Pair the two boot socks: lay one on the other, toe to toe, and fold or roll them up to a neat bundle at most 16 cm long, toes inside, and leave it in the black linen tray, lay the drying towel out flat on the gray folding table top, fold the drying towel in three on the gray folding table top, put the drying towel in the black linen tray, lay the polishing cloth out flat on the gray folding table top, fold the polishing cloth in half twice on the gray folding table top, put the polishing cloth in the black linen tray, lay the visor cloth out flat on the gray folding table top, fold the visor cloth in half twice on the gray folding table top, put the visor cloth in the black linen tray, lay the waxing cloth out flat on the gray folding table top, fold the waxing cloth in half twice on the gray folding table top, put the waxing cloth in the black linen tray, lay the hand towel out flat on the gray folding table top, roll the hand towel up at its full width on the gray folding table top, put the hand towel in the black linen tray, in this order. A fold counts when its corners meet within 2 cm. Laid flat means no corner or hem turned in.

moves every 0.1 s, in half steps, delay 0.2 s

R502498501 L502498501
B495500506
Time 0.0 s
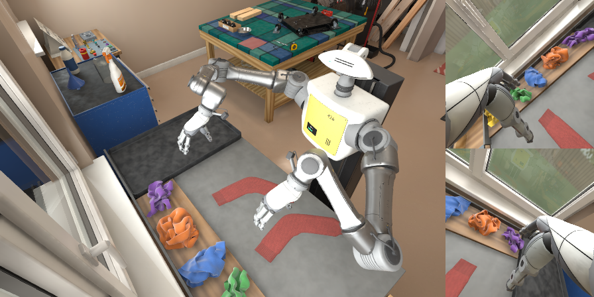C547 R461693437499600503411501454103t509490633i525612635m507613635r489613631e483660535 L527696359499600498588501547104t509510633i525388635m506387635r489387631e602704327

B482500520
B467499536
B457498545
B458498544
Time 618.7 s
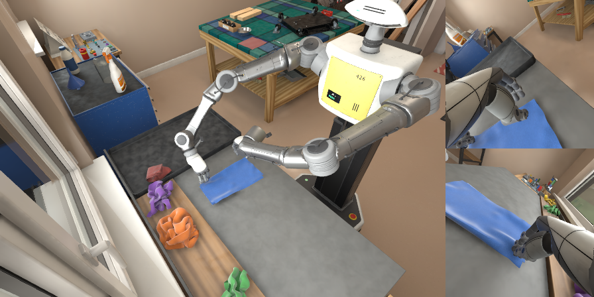C547 R459761446502600491554492416000t518549634i526555636m506548633r489552631e495663513 L510747476500600498557498418028t515471634i525427636m506427635r488427631e572668393

R504496501
L504498501
R504492501t499494501i500503501m501508502r500506501
R506486502t497485501i500513501m501516502r500515501
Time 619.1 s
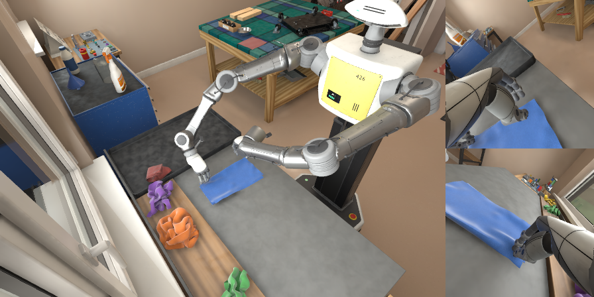C547 R459761446502600491554491416000t518547634i526556636m506552634r489555631e495663513 L510748476500600498557498418028t515471634i525427636m506427635r488427631e572668393

R505480506502500501500t497480500i501517501m500519501r500519500
R506474509t497482499i500518499m500519500
R504472508502500501500i499512499r500510499
R504474508502500501500r500506500
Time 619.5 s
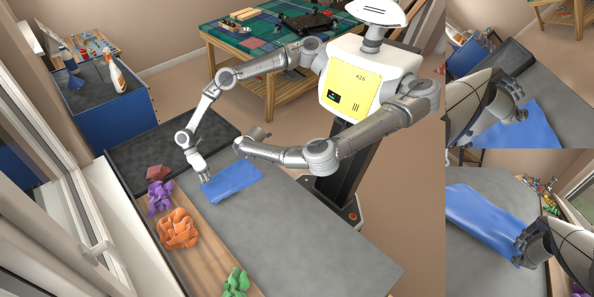C547 R459758447502600492554492416022t515531635i526570637m507569636r489571632e494660514 L510748476500600498557498418028t515471634i525427636m506427635r488427631e572668393

R504474508r500504500
R504474508503500502500
R505478506
R504482505
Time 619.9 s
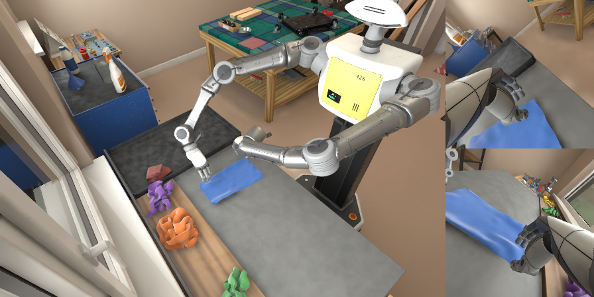C547 R459753448501600493554493416039t514523634i525579636m507578636r489579632e493655518 L510748476500600498557498418028t515471634i525427636m506427635r488427631e572668393

R503490502
hold
hold
hold
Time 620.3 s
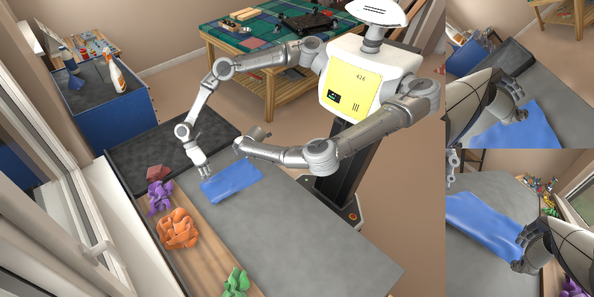C547 R459750449500600494554495416039t514523634i525579636m507578636r489579632e492651519 L510748476500600498557498418028t515471634i525427636m506427635r488427631e572668393

hold
R502496494
R495494487
R488494479
R484494474
R482492470
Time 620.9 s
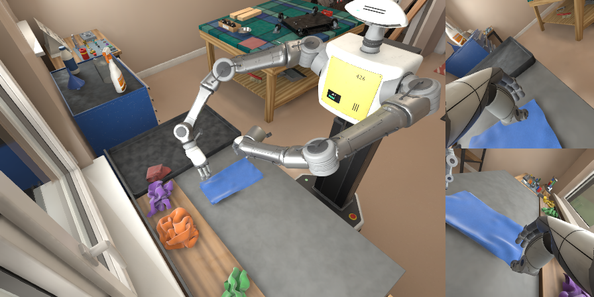C547 R459750448501600494554495416039t514523634i525579636m507578636r489579632e493652517 L510748476500600498557498418028t515471634i525427636m506427635r488427631e572668393

R482492470
R487494476
R493494483
hold
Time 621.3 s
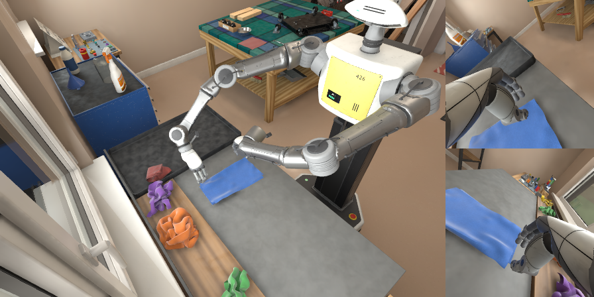C547 R454749442501600494554494416039t514523634i525579636m507578636r489579632e494656510 L510748476500600498557498418028t515471634i525427636m506427635r488427631e572668393

hold
R503496502
hold
hold
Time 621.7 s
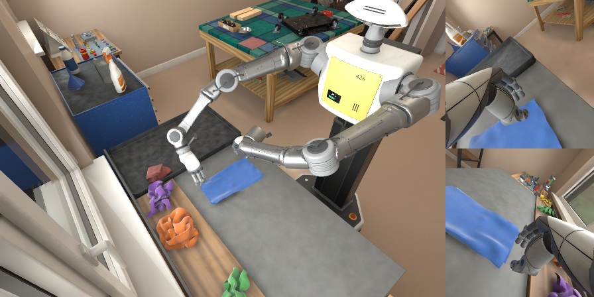C547 R453749440501600494554495416039t514523634i525579636m507578636r489579632e495659507 L510748476500600498557498418028t515471634i525427636m506427635r488427631e572668393

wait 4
R506496502
hold
hold
hold
R514500505t501504500i500496500m500496500r500496500 L502502501t500501500i500499500m500499500r500499500
R524504512t500505499i500497499m500498499r500495500e498502516 L502506501502500501500
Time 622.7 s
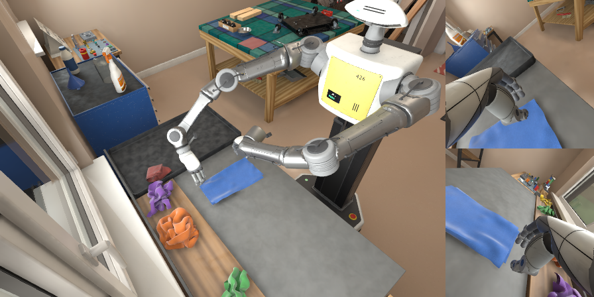C547 R453749440500600494554495416039t514523634i525579636m507578636r489579632e495658507 L510748476500600498557498418028t515471634i525427636m506427635r488427631e572668393

R532508520502500501500t501517496i499491498m500495498 L502512504503500502500
R540510526502502501500t500501500i500498500m500498500 L501516506503500502500
R545510527t500505499i500497500m500498500 L499516504503500502500
R543508526t500514496i499491498m500494499 L500514503504500505500
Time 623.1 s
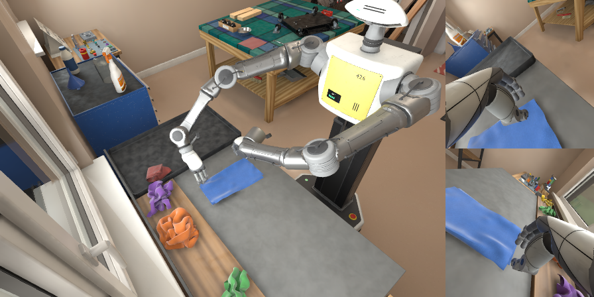C547 R456750442500600495554495416029t515529633i525574635m507575635r489575632e494656512 L510749477500600499556499417030t515472634i525426636m506426635r488426631e572670393

R539510520503500500500t499499501i500500501m499500500 L503514500
R535512520503502500500t499492502i500504501m500501501 L501512498503500502500
R532510520 L501508498
R531510522 L503508500
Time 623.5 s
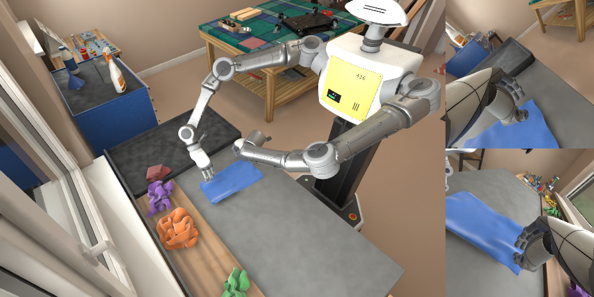C547 R463753447500600495553496416013t517539631i524567634m507571634r489574632e492652520 L510753478498600501556502417030t515472634i525426636m506426635r488426631e574674394

R530510524 L503506500
R528510522 L503506500
R526510518500502500500 L503506500
R525512513 L503506500
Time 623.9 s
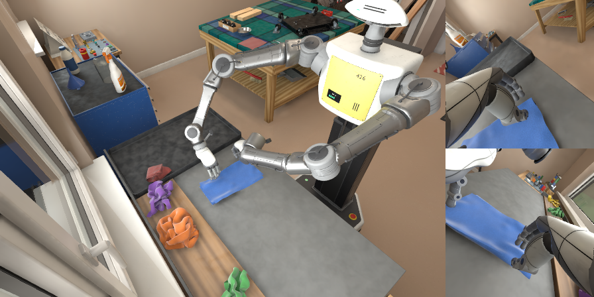C547 R470756452500600496553497415029t515528634i524574635m507573635r489574632e492651526 L509755477497600502556503417030t515472634i525426636m506426635r488426631e575676395

R517512507 L504508501
R509514504 L504508501
R505516503 L504510501
R503518502 L504512501
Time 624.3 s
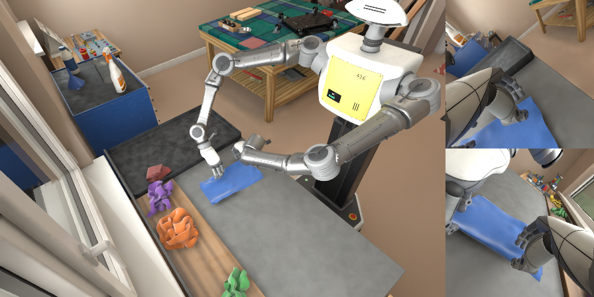C547 R474759455500600496552497415030t515528634i524574635m507573635r489574632e493651530 L509757477497600502556503417030t515472634i525426636m506426635r488426631e575678395

R504516501 L504512501
R506512499 L503508500
L503504500
hold
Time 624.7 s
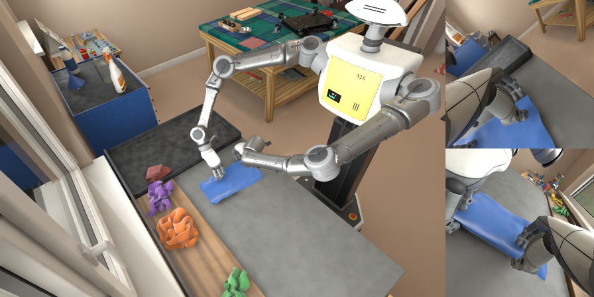C547 R475763456500600496552497415030t515528634i524574635m507573635r489574632e493654529 L509760477497600502556503417030t515472634i525426636m506426635r488426631e576680396

hold
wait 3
R500498500
hold
R501498498
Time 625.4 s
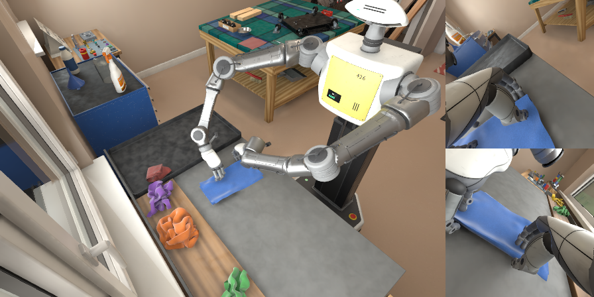C547 R475764456500600496552497415030t515528634i524574635m507573635r489574632e493655529 L509761477497600502556503417030t515472634i525426636m506426635r488426631e576681396

hold
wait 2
R503500500
L503500500
R504500501 L503502500
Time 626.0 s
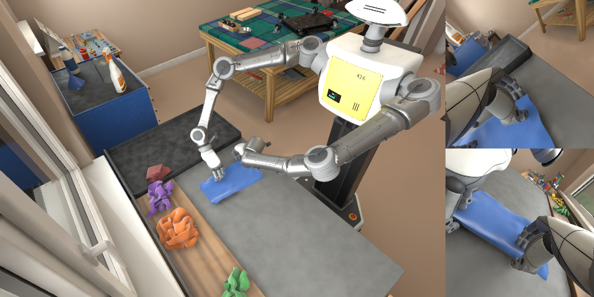C547 R475764455500600496552497415030t515528634i524574635m507573635r489574632e493655529 L509761477497600502556503417030t515472634i525426636m506426635r488426631e576681396

R504500501 L504502501
R503502500
hold
R502502501m500501500 Lt500500501
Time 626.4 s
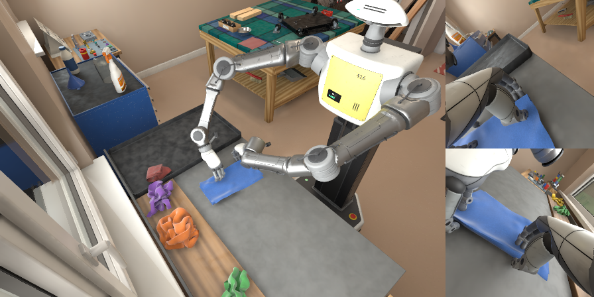C547 R475764456500600496552497415030t515528634i524574635m507573635r489574632e493656529 L509761477497600502556503418030t515472634i525426636m506426635r488426631e576681397

hold
Ri501500500
hold
Ri500499500
Ri500499500
Rt500501500i500498500m500499500r500498500 Lt500497500i500502500m500502500r500502500
R504502498t501504500i500495500m500496500r500494500 L504502498t501494500i500506500m500505500r500505500
R505500496 L505500496r500505500
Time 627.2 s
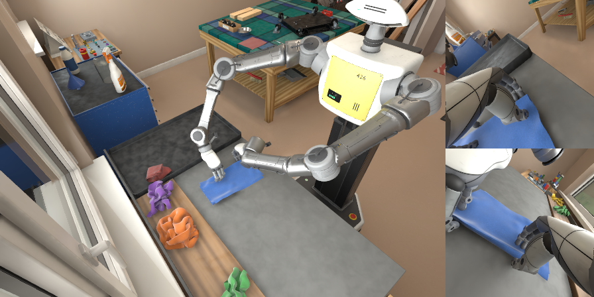C547 R475764456500600496552496415030t515527634i525574635m507574635r489574632e493656529 L509761477497600502556503417029t515472635i525426636m506426635r488426631e576681397

R505500496t501504500i500495500m500496500r500494500 L505500496t501493500i500506500m500505500r500505500
R504502498t500503500i500495500m500496500r500494500 L505502496t501494500i500506500m500505500r500505500
R504500498t500503501i500495500m500496501r500494500 L507500497t501494500i500506500m500505500r500505500
R507502497t500503501i500494500m500496501r500494500 L507500497t501493500i500506500m500505500r500505500
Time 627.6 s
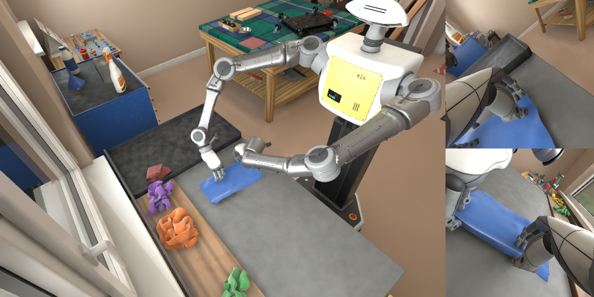C547 R475764455500600496552496415021t515532634i525569636m507569635r489567632e493656528 L510761477497600502556503417018t516467635i525433636m506432635r488432631e576681396

R507502497t501504500i500494500m500495500r500494500 L507502497t501493500i500507500m500505500r500506500
R505502496t501507500i500494500m500494500r500494500 Lt501493499i500507499m500506499r500506500
R505502496t501508500i500493500m500494500r500494500 L507502497t502491499i500508499m500506499r500506500
R505502496t501503499i500492499m500494500r500494499 L506502495t502491499i499508499m500507499r500506500
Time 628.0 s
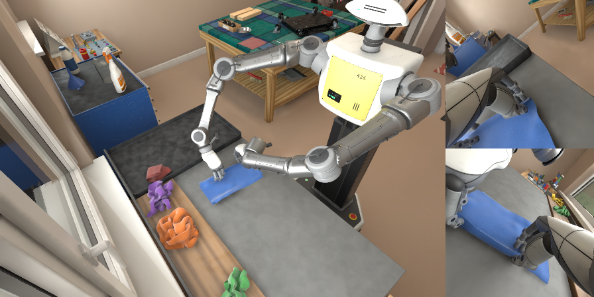C547 R475764454500600496552496415014t516533635i525564636m507564636r489560632e493656528 L510761476497600502556503417008t516462636i525440636m506437636r488439632e576681395

R507502497i499491499m500494500r500494499 L506502495t501496499i499508498m500507499r500506500
R507502497i499494499m500494500 L506502495i499503499m500508499r500506499
R507500497i499498499m500494500r500498500 L506502495m500508498
R505500496t501504499i499496498m499499499 L506502495t502491498i499502499m500503498
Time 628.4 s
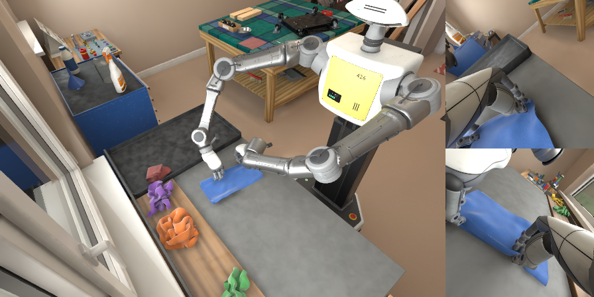C547 R476764453500600496552497415006t516535635i525558637m507557636r489552631e493656528 L511761476497600502556504417003t516462636i526445636m507441637r488445632e577680394

R505502496t501509498i500496499m499499499 L506502495t502486497i499506498m499503498
R505502496t501513497i499495498m499498498 Lt502482495i498508497m499504497
R505500496t501513497 L505502496t502482495
Rt501511497 Lt502482495i498508497m500505498
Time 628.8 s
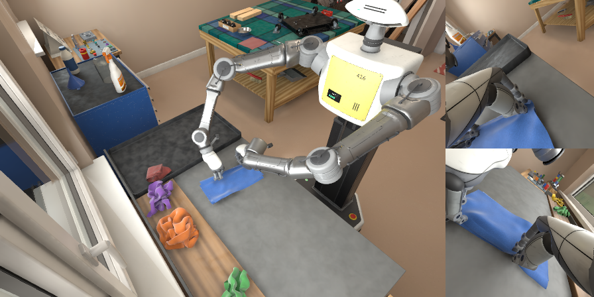C547 R476764453500600496552497415001t516536634i525552635m506554635r489551631e493656527 L511761475497600502556504418002t516462636i525446636m507442636r488448631e577680394

Rt501511497 Lt502482495
R503500500t501510497 L506502499t502483495
Rt501510497 Lt502483495i497509497
Rt501510497 Lt502483495
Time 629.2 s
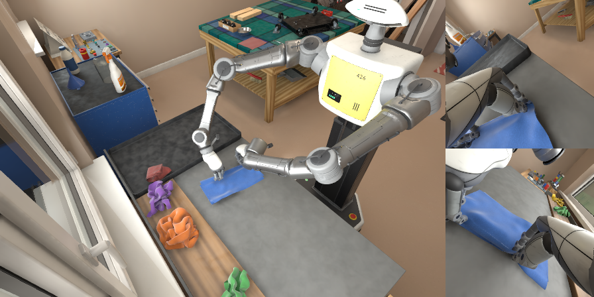C547 R477764452500600496552497415000t517538634i524553635m506554635r489551631e493656527 L511760475497600503556504418000t517461636i526446636m507444636r488448631e577680393

Rt501510497 Lt502483495
Rt501515495i498491496m500496498 Lt503479492i497512495m499506497
Rt502521492i497488495m500495497 Lt503473489i496515493m499508496
Rt502521492 Lt503473489
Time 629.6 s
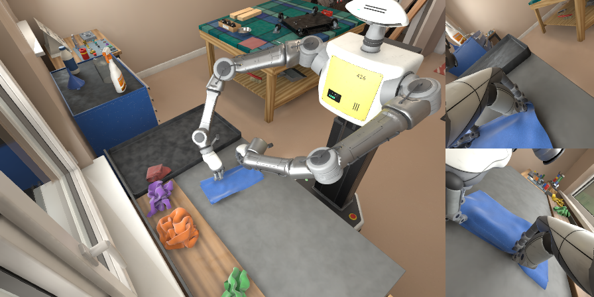C547 R477764452500600496552497415000t517538634i524553635m506554635r489551631e493656527 L511760475497600503556504418000t517460636i525445636m507444636r488448631e577680393

Rt502521492m500495498 Lt503474490
Rt502521492i498487495 L504502498t503474490
Rt502521492 Lt503474490
Rt502522492m499495498 Lt503474490
Rt502522492 Lt503474490
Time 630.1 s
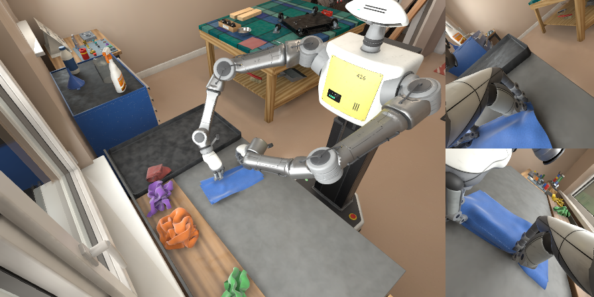C547 R477764452500600496552497415000t517539634i523553635m507553634r489551631e493656527 L511760475497600502556504418000t517458635i527445636m506444636r488448631e577680393

R503498500t502522492 Lt503474490
R503494500t502522492 L504498498t503475490
R504490498t502522492i497487495 L506492499t503475490
R505484496t502523492 L507486497t503475490
R507478497t502522492 L508480496t503475490
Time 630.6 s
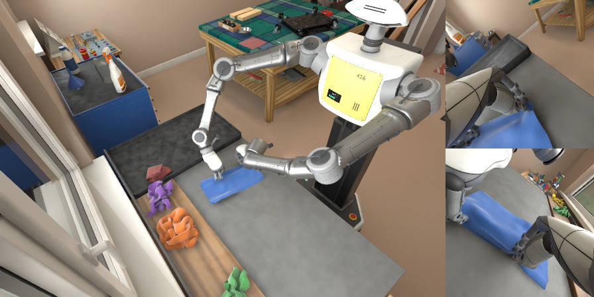C547 R477764452500600496552497415000t517538634i524552635m506553635r489551631e493656527 L511760474497600502556503418000t517458635i527444636m506444636r488448631e577680393

R507476497t502522492m500495497 L506476495t503475490
R505476496502498501500t502522492 L506476495t503475490
R506478495t502522492 L506478495t503475490
R505478493t502522492 L505480496t503475490
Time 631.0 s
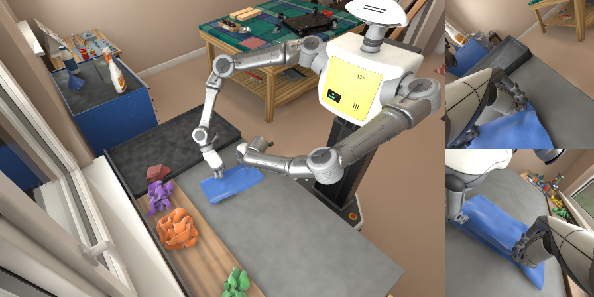C547 R477760452500600496552497415000t517539634i524553635m506553635r489551631e493653528 L512756474497600502556504417000t517458635i527444636m506444636r488448631e576677391

R503482495t502522492 L506482499t503475490
R504486498t502522492m500494497 L504486501t503475490
Rt502522492 Lt503475490
Rt502522492 Lt503475490
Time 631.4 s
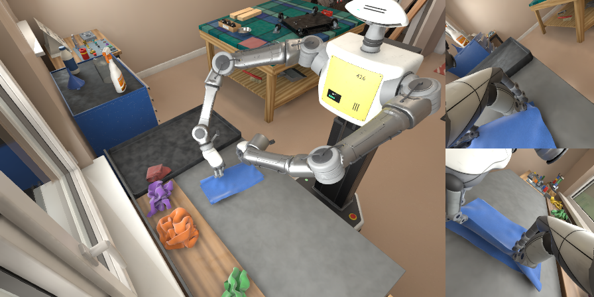C547 R478756451499600497553498415000t517540634i524554636m506553635r489551631e492649528 L513753473497600502556504417000t517458635i527444636m506444636r488448631e576674389

R503498500t502522492 Lt503475490
Rt502522492 Lt503475490
Rt502522492 Lt503475490
Rt502522492 Lt503475490
Rt502522492i497485494 Lt503475490
Rt502522492 Lt503475490
Rt502522491m499493497 Lt503475490
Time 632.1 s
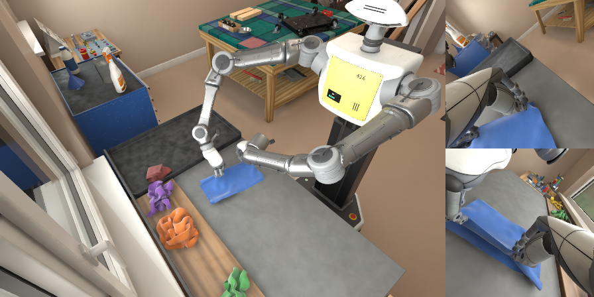C547 R478756451499600497553497415000t517540634i525554636m506553635r489551631e492649528 L513752473497600502556503417000t517458635i527444636m506444636r488448631e576673389

Rt502522491i493489495 Lt503475490
Rt502522491 Lt503475490
Rt502522491 Lt503475490
Rt502522491i497486494 Lt503475490
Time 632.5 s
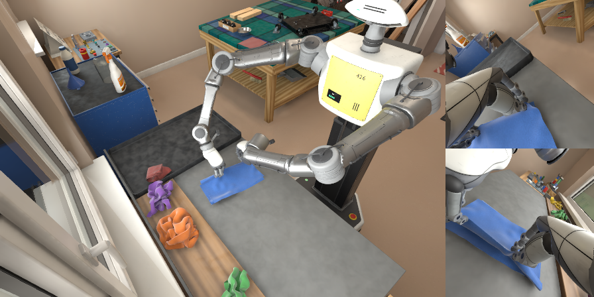C547 R478756451500600497553497415000t517540634i526552635m506552635r489551631e492649528 L512752473497600502556503417000t517458635i527444636m506444636r488448631e576673389

Rt502522492 Lt503475490
Rt502521492 Lt503475490
Rt502521492 Lt503475490
Rt502521492 Lt503475490
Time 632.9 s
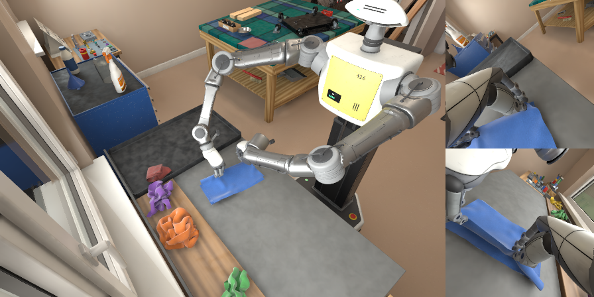C547 R478756451500600497553497415000t517541634i526554636m506552635r489551631e492649528 L512753473497600502556503417000t517458635i527444636m506444636r488448631e576673389

R502494497t502521492 L504494498t503475490
R505490493t502521492 L506488495t503475490
R505486489t502521492 L510482490t503475490
R505480486t502521492 L510476485500502500500t503475490
R507478483t502521492 L512472484500504500500t503475490
R508478481t502521492 L512472484t503475490
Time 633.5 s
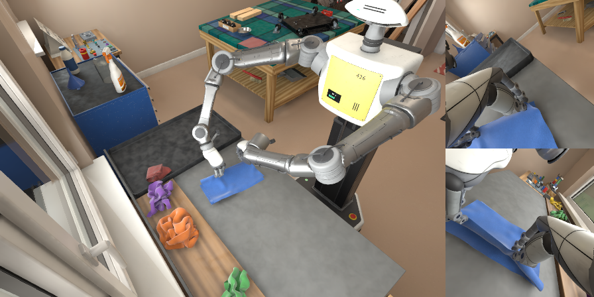C547 R478754450499600497553497415000t517541634i526554636m506552635r489551631e492648527 L513751472497600502556504417000t517458635i527444636m506444636r488448631e576672387

R509480480t502521492 L512476484500502500500t503475490
R509480480t502521492 L513478482500504500500t503475490
R509480480502502501500t502521492 L514478483t503475490
R509480480t502521492 L514478483t503475490
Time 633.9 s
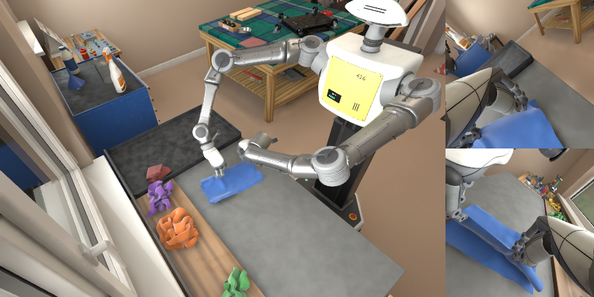C547 R480750446500600497553498415000t517541634i526554636m506552635r489551631e492645526 L515746468497600502555504416000t517458635i527444636m506444636r488448631e577668382

R511480478t502521492 L515478479500502500500t503475490
R513482475t502521492 L517480475t503475490
R515482472t502521492 L520480472t503475490
R516480470t502521492 L519478469t503475490
